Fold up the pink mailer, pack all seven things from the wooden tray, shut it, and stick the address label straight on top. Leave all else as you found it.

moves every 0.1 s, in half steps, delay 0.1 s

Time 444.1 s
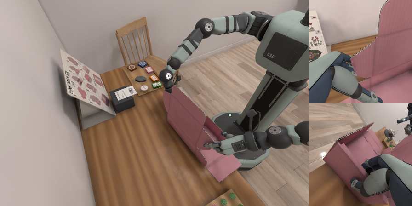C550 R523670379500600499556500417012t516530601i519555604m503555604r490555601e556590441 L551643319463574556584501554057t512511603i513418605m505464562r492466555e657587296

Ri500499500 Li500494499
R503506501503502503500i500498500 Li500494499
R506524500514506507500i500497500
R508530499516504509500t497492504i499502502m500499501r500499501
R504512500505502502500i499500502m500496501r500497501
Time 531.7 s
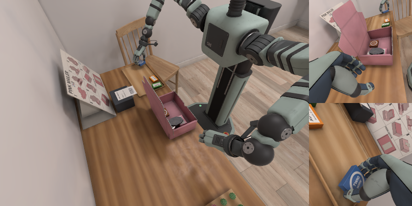C550 R467664484500600500436500423050t513507605i518569605m503570605r489570602e512561536 L549638319517591539591500459031t513482604i518440605m503439605r490438602e614569331

R544480405500468500500t500516498r500497499
R544482403500466500500
R542480406500466500500i500489499
R544480405497466499500
R544482405497466499500
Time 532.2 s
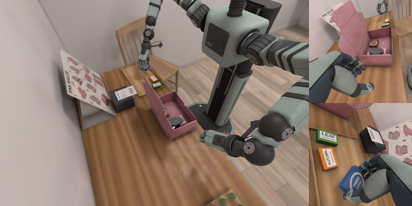C550 R477660460500600501459501409049t513506604i517568605m503569605r489567602e506557521 L549638319517591539591500459031t513482604i518440605m503439605r490438602e614569331

R544484405498466501500
R542486406500468500500
R543486408500468500500
R547484406500466500500
R549486407498468501500
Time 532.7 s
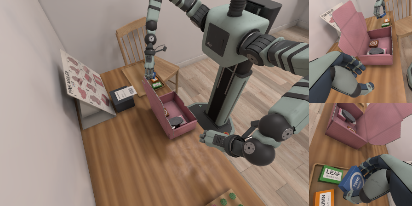C550 R489656434500600501490501401049t513506604i517568605m503569605r489567602e503553500 L549638319517591539591500459031t513482604i518440605m503439605r490438602e614569331

R555490405498468501500e494506420
R558494406498470501500
R556496409499470498500
R558498413499470498500
R561500416498470501500t499517499
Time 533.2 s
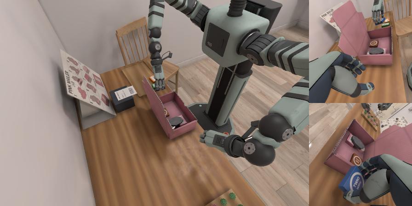C550 R505654405500600501522500403049t513506604i517568605m503569605r489567602e503555478 L549638319517591539591500459031t513482604i518440605m503439605r490438602e614568331

R566500416498470501500
R564506417498472501500
R545540439500480500500
R527572464500488500500
R512586487
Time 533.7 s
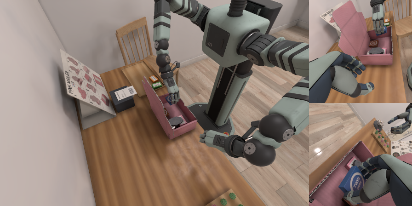C550 R518660387500600501542501409049t511506605i517567605m503569605r489567602e506565458 L549638319517591539591500459031t513482604i518440605m503439605r490438602e614568331

R503576503498498501500
R499558509
R498536507t501513499i500492499m500496499
R499518503t500504500i500497500m500499500
Rt499500500i500501500m500501500r500500501
